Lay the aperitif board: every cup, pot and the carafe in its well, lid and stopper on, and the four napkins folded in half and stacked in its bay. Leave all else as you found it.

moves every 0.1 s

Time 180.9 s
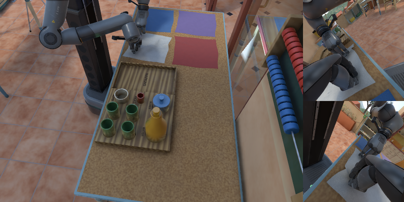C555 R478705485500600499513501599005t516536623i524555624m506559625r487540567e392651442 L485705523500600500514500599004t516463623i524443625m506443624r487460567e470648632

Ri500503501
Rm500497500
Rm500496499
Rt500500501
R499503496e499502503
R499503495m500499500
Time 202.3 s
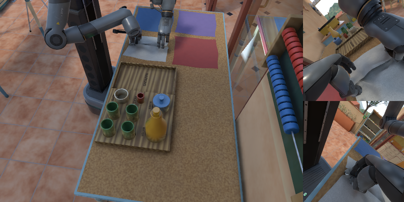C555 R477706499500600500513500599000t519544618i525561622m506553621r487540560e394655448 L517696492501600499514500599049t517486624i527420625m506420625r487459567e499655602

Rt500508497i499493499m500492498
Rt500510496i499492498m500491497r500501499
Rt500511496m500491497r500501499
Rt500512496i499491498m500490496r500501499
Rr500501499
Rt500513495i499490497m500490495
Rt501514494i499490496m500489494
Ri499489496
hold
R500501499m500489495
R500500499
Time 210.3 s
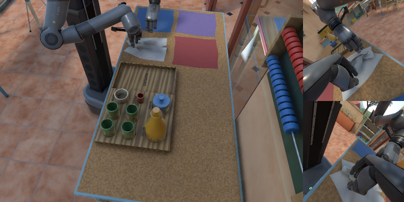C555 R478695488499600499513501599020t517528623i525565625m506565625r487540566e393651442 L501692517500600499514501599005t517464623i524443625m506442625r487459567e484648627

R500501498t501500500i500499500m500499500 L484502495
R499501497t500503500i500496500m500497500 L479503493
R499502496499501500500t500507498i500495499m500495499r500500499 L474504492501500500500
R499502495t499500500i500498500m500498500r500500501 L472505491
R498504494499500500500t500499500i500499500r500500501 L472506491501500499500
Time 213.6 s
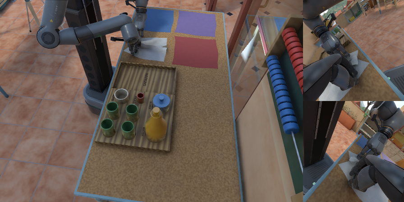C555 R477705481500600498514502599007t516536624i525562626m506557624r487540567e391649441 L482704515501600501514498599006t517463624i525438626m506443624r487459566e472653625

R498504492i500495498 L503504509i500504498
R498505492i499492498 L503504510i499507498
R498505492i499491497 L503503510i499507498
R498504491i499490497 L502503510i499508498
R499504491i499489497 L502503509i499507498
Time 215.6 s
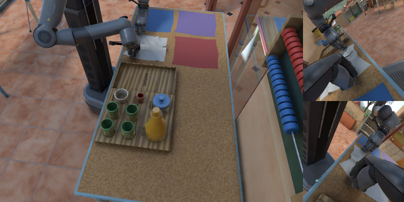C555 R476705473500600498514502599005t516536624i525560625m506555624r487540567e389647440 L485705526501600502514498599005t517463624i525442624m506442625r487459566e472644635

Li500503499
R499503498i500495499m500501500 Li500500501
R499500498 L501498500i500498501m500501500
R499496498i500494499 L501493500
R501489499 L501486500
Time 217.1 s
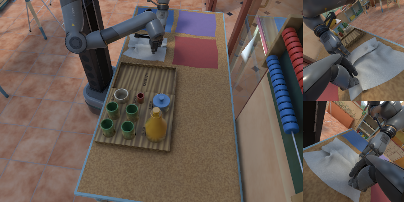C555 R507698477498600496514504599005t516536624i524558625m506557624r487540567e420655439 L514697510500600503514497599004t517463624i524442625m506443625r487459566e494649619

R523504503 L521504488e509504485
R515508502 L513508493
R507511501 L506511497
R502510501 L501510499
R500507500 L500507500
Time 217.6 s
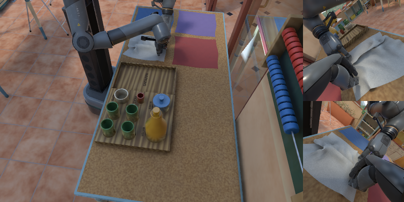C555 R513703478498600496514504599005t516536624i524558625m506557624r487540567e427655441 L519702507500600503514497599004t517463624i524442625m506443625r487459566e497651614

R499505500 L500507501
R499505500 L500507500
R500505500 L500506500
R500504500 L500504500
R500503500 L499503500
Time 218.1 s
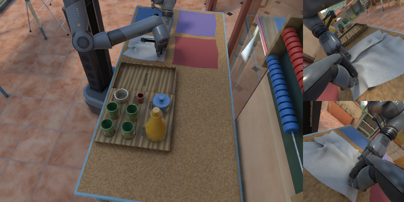C555 R513705478498600497514504599005t516536624i524557625m506557624r487540567e427655441 L519705507501600503514497599004t517463624i524442625m506443625r487459566e496651614

R500503499499499500500 L500502500
R500503499 L500502500
Ri500501500
R500503498 L500502501m500499500
R500503497 L500502503
Ri500501500 L500502504
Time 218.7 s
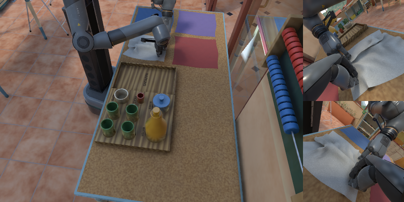C555 R513705478499600496513504599005t516536624i524557624m506557624r487540567e427655441 L519705507501600502514497599004t517463624i524442624m506443624r487459566e496651614

R499503497 L500502504
R499503496 L501503504i500501500
R499503495 L501503505i500502500
R499504495 L501503506
R499504495i500497500 L501503507i500504499
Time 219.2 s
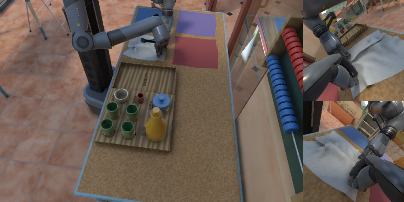C555 R513705477499600496513504599006t516536624i525561625m506557624r487540567e427655441 L519704509501600502514498599006t517463624i525439626m506442624r487459566e496650615

R499504494 L501504508i500506499
R499504493i500495499 L501503508i499506498
R499505492i499493498 L502503509i499507498
R498505491i499492498 L502503509
R498504491i499492497 L502503509
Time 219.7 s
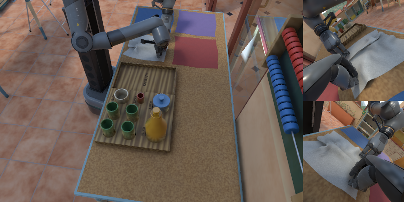C555 R512705475499600497513503599007t516536624i525561626m506557624r487540567e426655440 L520705513501600502514498599004t517463624i524443625m506442624r487459566e495649618

R498504491i499491497 L502502509i500503499
R499504492 L502502510
R499503492i500498500 L502502511
R499503491i500503501m500498500 L502502511i500502499
R499503492i500504501 L502502510i500499500m500501500
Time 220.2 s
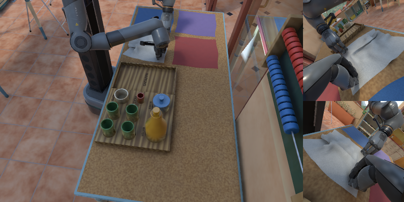C555 R512705472499600496513504599004t516536624i524553623m506559625r487540567e426654439 L520705517501600502514498599004t517463624i524446624m506441625r487459566e494647622

R499503492m500497500 L501502509i500497501m500502500
R499504491i500502501 L501502510
R498504491m500496500 L502503511m500505499
R498504491499501501500m500495499 L502503509i500499500
R499505491m500493498 L502503508m500505499
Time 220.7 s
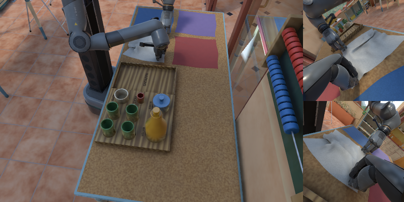C555 R512705469500600497513503599007t516536624i524558625m506561626r487540567e425653438 L521704522501600502514498599005t517463624i524443625m506440626r487459566e493644626

R499505491m500492498 L502503508m500505498
R499504493m500494498 L502504509m500507497
R499504494i500497499m500500499 L502503508
R499505494m500503500 L501502506
R499505494i500494498m500503501 L501503505i500503499m500498501
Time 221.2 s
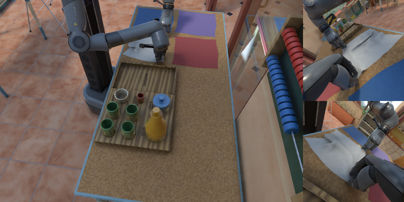C555 R511705467499600497514503599006t516536624i525562626m506555623r487540567e425653437 L521704525501600502514498599004t517463624i525439625m506446623r487459566e493642628

R499505494i499493498m500502501 L501503504i500504499m500497501
R499505494i499492498 L501503504i500505499m500497501
R499505494i499491497 L501503505i499506499
R499505494i499490497 Li499507498
Ri499489496 Li499508498
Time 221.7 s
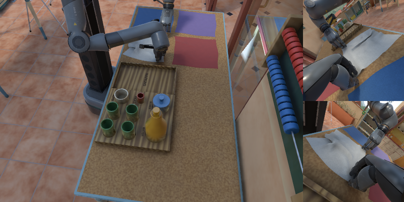C555 R511705467499600497514503599007t516536624i525562626m506557624r487540567e425653437 L521704526501600502514498599007t517464624i525438626m506443624r487459566e492641629

R499504496i499491497 L501504503i499509497
Ri499491497 Li499507498
hold
Ri500502501
Ri500506502 Li500498500
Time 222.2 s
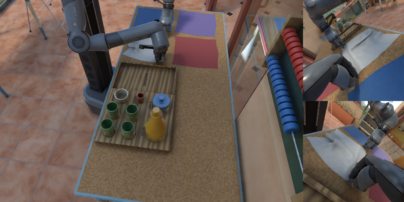C555 R511705466499600496514504599003t516536624i524552623m506559624r487540567e425653437 L522705527501600502514498599002t517463624i524448623m506442624r487459566e492641630

R499502497 L501500501t500501500i500495501
R499499497m500498500 L501497501
R499494498 L500492500
R500488499 L499486499
R496485502 L495483498
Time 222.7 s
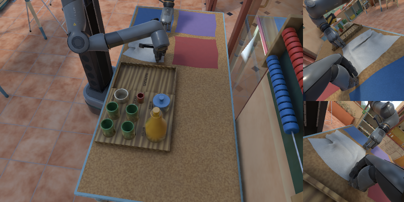C555 R511702465499600496514504599004t516536624i524557624m506557624r487540567e424652436 L522701527501600503514497599005t517464624i524443624m506442624r487459566e493640630

R487486507m500501500 L486486496
R478490512e479502502 L476491495501500500500
R470495515e472503505 L467495493
R466499517501500500500 L462498491
R464500519 L459500490
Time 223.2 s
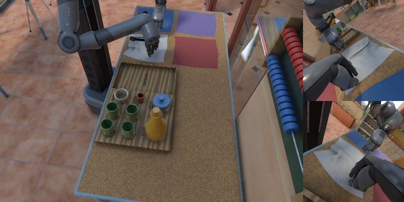C555 R500698471499600496514504599005t516536624i524557624m506558624r487540567e412653437 L510697524501600504514496599005t517464624i524443624m506442624r487459566e488642631

R464500519 L460500490
R465500518 L461499490
R467501517 L463500491
R470500516 L466500492
R474501514e475495507 L470501493
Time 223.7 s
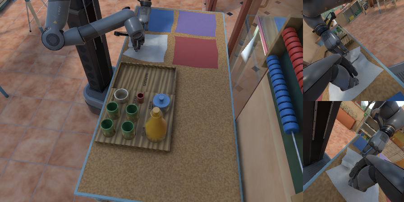C555 R480698481499600496514504599005t516536624i524557624m506558624r487540567e395650439 L487697519501600504514496599005t517464624i524443624m506442624r487459566e478649628

R479504511e479497508 L475503495
R484507509 L482507496
R490510505 L489510498
R496511502 L495511499
R499509500 L499509500
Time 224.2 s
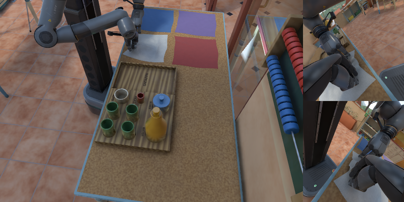C555 R473702485499600496514504599005t516536624i524557624m506558624r487540567e388649442 L478701517501600504514496599005t517464624i524443624m506442624r487459566e472652627

R500506500 L501507500
R500505501 L500507500
R500505501 L499507500
R500505500 L500506500
R500504499 L501504500
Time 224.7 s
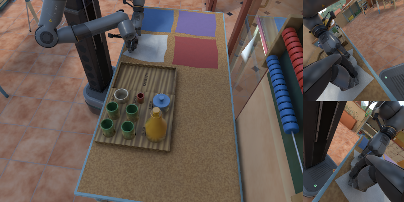C555 R472705486498600496514504599005t516536624i524557624m506558624r487540567e388649443 L479705517501600504514496599005t517464624i524443624m506442624r487459566e472652627

R500503500 L500503500
L500502500
R500503499i500501501
Ri500502501 Li500499501
R500503498t501500500 L500502502
R500503497 Li500498501
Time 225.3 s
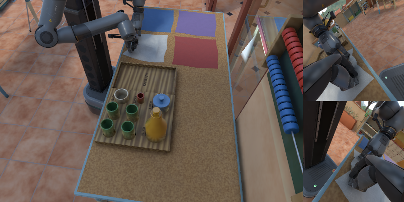C555 R472705486499600496514504599004t516536624i524556624m506557624r487540567e388649443 L479705517501600503514497599004t517464624i524444624m506443624r487459566e471652627

R500503496i500503501 L501502503
R500503496 L501502503
R499503495 L501502504
R499503494 L501503504
R499504494 L501503505
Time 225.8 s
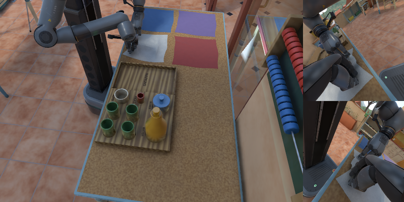C555 R472705484499600497514503599007t517536624i525561625m506558624r487540567e388648442 L479705518501600503514497599006t517464624i525440626m506443624r487459566e471651628

R499504493i500498500 L501503506i500503499
R499504492i500496499 L501503507
R499505491 L501503507i500505498e495497505
R498505490i499492498 L501503507i500505498e495497505
R498505489i499489497 L501503507i500505498e498496505
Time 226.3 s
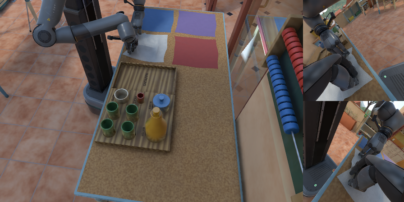C555 R472705482499600498514503599009t517536624i525565627m506558624r487540567e387647441 L479705521501600503514497599006t517464624i525441625m506443624r487459566e470649631

R498505489i499488496 L501502507i500504499e500495506
R498505488i499487496 L501502507
R499504489i499489497 L501502508i500499501
R499503490t499500500 L501502509i500498501
R499503489i500502501m500498500 L501502509
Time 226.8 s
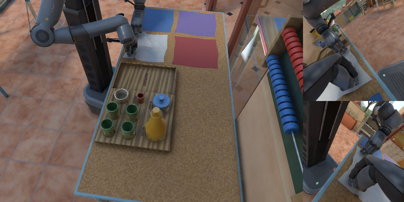C555 R471705478499600497513503599002t517537623i524551623m506560625r487540567e386646440 L480705525501600503514497599005t517464624i524443625m506442625r487459566e470646634

R498503489i500506502 L501502508m500502500
R498503490m500497500 L501502508m500501500
R498504490m500495499 L501503508
R498505489 L501503508i500503499m500499500
R498505488m500491498 L501503507
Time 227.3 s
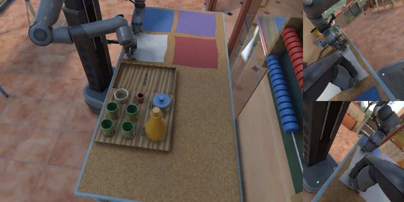C555 R471705475500600497513503599007t516536624i524557625m506563626r487540567e386645439 L480705529501600503514497599006t517464624i525439625m506443624r487459566e470643637

R498505488m500490497 L501503506i500505498
R498505489m500490497 L501503507
R499504491 L501503507i499508498
R499504493m500499500 L501502506
R498505493m500504501 L501502505
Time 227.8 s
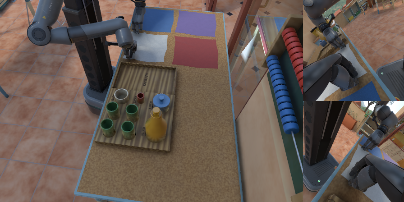C555 R471705472499600497514503599004t516536624i525562626m506553623r487540567e385644438 L480705531501600503514497599005t517464624i524444624m506441625r487459566e470640639

R498505493i500495498 L501502503i500501500m500501500
R498505493i499493498m500503501 L501502503i500498501m500502500
R498505493i499491497 L501502503i500497501
R498505493i499490497 L501502503m500502500
Ri499489497
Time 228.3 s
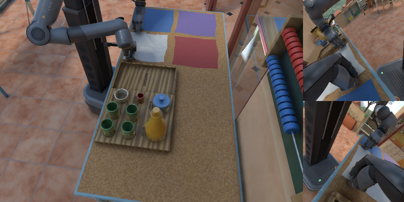C555 R470705470499600497514503599007t516536624i525562625m506557625r487540567e385643438 L481705532501600503514497599006t517464624i524443625m506441625r487459566e470639640

Ri499490497 Li500499500m500503499
Ri499490497 Lm500504499
Ri500496499
Ri500504501
Ri500506502 Lm500499500
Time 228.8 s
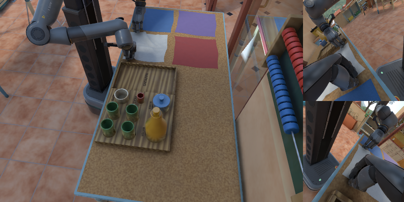C555 R470705470499600497513503599002t516536624i524552623m506559625r487540567e385643438 L481705533501600503514497599004t517464624i524442625m506444624r487459566e470639640

Rm500498500 L500502501
Le509496502
Lm500499500e524490502
Le534486502
Ri500502501m500497500 Li500501500e536484500
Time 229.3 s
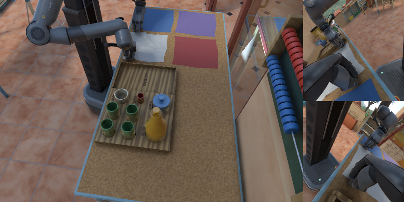C555 R470705470499600497513503599005t516536624i524557624m506559625r487540567e385643438 L481705533501600503514497599005t517464624i524442625m506443624r487459566e479635641

Le534485498
L501502501e532485496
Le530485495
Le529485493
Le528486492
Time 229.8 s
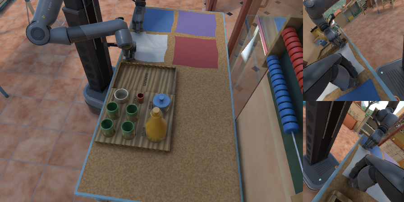C555 R470705470499600497513503599005t516536624i524557625m506558625r487540567e385643438 L481705533501600503514497599005t517464624i524442625m506443624r487459566e496627638

R500502497t500495500i501508500m500502499 L501501501t500505500i500496499m500495500e523487493
R500499496t500489500i501515500m500509500 L502497501t500510500i501489499m500489500e515489496
R500493498t500485500i502522499m500517499e498500501 L502490500500500500500t500515500i502482499m500485500e509489500
R500486501500501500500t500485500i502521499m500516500 L502484499499500500500t500514500i501484500m500486500e515483497
R501483505i501508500 L508483497i501492501e528475490
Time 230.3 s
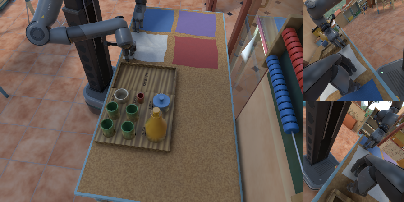C555 R470702469499600496514504599037t516522624i526578624m506573624r487540567e384642438 L481701533501600503514497599035t517478624i526425624m506427624r487459566e505620636

R503487512501500500500i500499501m500503501 L519487492499500500500e528477487
R505492516i500495501 L529492486499499501500
R505496515 L536496481
R504498515 L540498478
R504499519 L541500477
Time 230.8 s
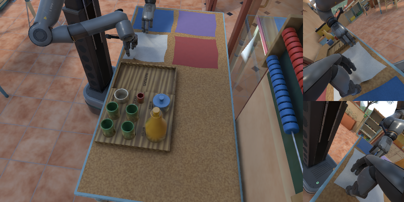C555 R472698477499600497514503599043t516517624i526577625m506576625r487540567e387645438 L497697525500600502513498599043t517483624i526423625m506423624r487459566e518612628

R505500524501500500500 L538500474499500500500
R507500529 L530500467
R507500530 L521500463
R506500525 L516500463
R504500520 L513500467
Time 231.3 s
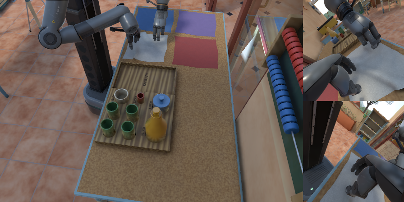C555 R476698491499600498514503599043t516517624i526576625m506576625r487540567e392650442 L512697507500600501513499599043t517483624i526423625m506423624r487459566e528613611

R503501517501500499500 L510501471
R503503516 L508503477
R503506514 L506506484
R502509510e503506508 L504508490
R501508505e501504506 L502508496
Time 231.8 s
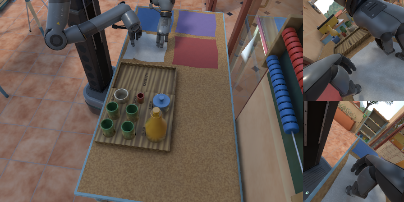C555 R478701499499600498514502599043t516517624i526576625m506576625r487540567e395654445 L516699495500600501513499599043t517483624i526423625m506423624r487459566e531616600

R500505501e500501503 L500506499
R500503500
hold
hold
R499502502 L500503500499501500500
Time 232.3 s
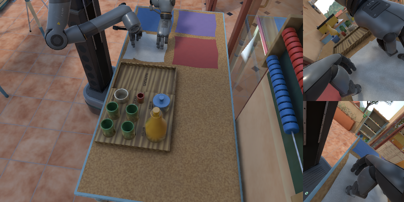C555 R478702499499600498514502599043t516517624i526576625m506576625r487540567e395654446 L516701495500600501513499599043t517483624i526423625m506423624r487459566e531617600

R499504504501499500500 L500505499498501500500
R499505503 L499506499
R500505501 L500506500
R500506500 L500506500
R500505499 L500505500
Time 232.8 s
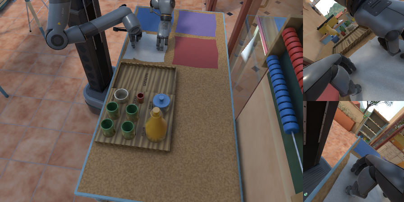C555 R477705500499600499513501599043t516517624i526576625m506576625r487540567e395654446 L516704495500600499514501599043t517483624i526423625m506423624r487459566e530619600

R500504500 L500504500
R500503500 L500504500
R500503499
R500504499m500501500 L500504501
Rt501501500
hold
Lt501500500
hold
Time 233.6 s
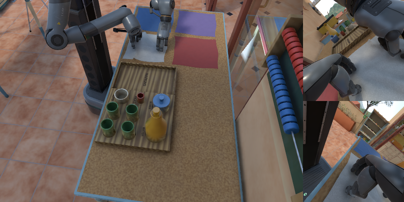C555 R478705500500600500513500599043t516517624i526576625m506576624r487540567e395654446 L516705494500600499514501599043t516483624i526424625m506423624r487459566e530620600

Rt501503500i500497500m500498500 Lt501496500i500503500m500502500
Rt500505500i500495500m500496500 Lt500495500i499505500m500505500
Rm500496500
Ri500495500m500496500 Lt500494500i499506500m500504500
Rt501506500i500499500m500496500 Li500502500m500504501
Rm500496501 Lm500504500
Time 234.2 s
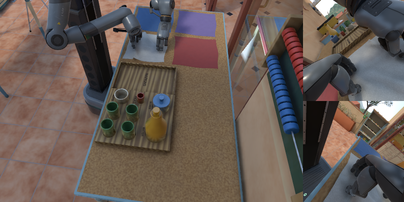C555 R478705500500600500513500599039t516518624i526575625m506571624r487540567e395655446 L516705494500600499514501599038t516482624i526425625m506429624r487459566e530620600

Rt501501500m500496501 Lt501493500i500501499m500505500
Rm500495500 Lm500506500
Rm500494500 Lt501498500m500505500
Rt501507499i500497499m500498499 L500504500500500500500m500505500
Rt501518497i499492499m500493498r500500497 Lm500506499
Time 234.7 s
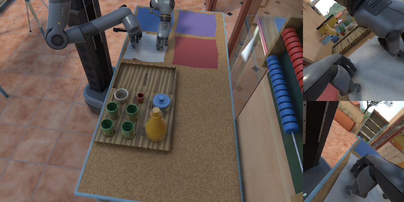C555 R478705501500600500513500599036t517518624i526574625m506567625r487540567e395655446 L516705495501600499514500599032t516480624i526426624m506438625r487459566e530620600

Rt502527494i499488498m500489496 Lm500505500
Rt502528492i499487497m500489495r500500497 L501504500m500505500
Rt502518494i499486497m500491497r500500497 Lm500505500
Rt501509497i499489497m500494498r500500497 Lm500505500
Ri499493499m500495500r500500497 Lm500505500
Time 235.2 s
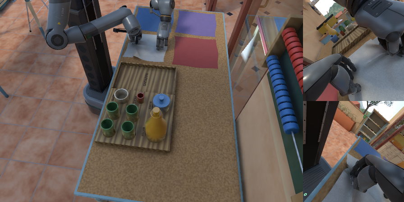C555 R477706500499600500513500599000t519547617i525560622m506553620r487540562e395655446 L516705495501600500514500599028t516481624i526426624m506446625r487459566e530620599

Rt500505499i499493499m500495499r500500497 Lm500505500
Rt500506498m500495499 Lm500505499
Rt501507498i499493499m500494499r500501497 Lt501489498i500502500m500503498
Rt501507498i499493498 Lt502479496i499507499m500506496r500500498
Ri499492498m500495499 Lt503471492i499512498m500509495r500500497
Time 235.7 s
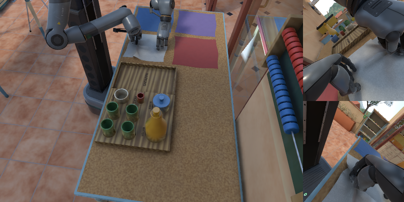C555 R477706500499600500513500599000t519549618i524557623m506548621r487541558e395655446 L516705495501600499514501599017t517473623i526427624m506453623r487459566e530620599

Rt501509496i499491497m500494498r500501499 Lt502476492i499513497m500509495
Li499512498m500507497r500500497
Rt501510496r500501499 Lt500492497i499508498m500506497r500500497
Ri499490497m500495497 Lt500494499i500506499m500505499
Lt500493499i500506499r500500497
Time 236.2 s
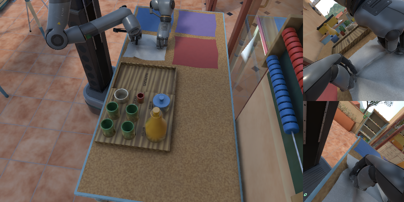C555 R477706500499600500513500599000t518549618i524557623m506547621r486542556e395655446 L516705494500600499514501599000t519453617i525439622m506461619r487459561e530620600

Rt501511495i499490496m500494497 Lt500492498i499507499
Ri499489496 Lt500492497i499508498r500499497
Lt500491496i499509497
Rm500494497 Lr500499498
Rt502512495 Lr500499499
hold
Ri499489496m500494497
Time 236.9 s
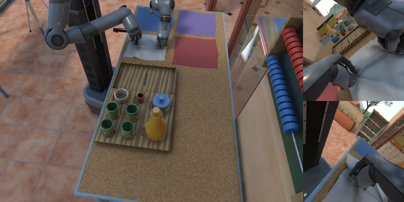C555 R477706500499600500513500599000t518548619i524556624m506546622r486543556e395655446 L516705494500600499514501599000t519452618i525439623m506462620r486458557e530620600

hold
Ri499488496
Rt502513494m500493497
R501502499m500493496 L501502501
R501501499i499488495 L501501501
R501500499m500493496 L501499501
R500498499 L500498501
R500497499 L500497500
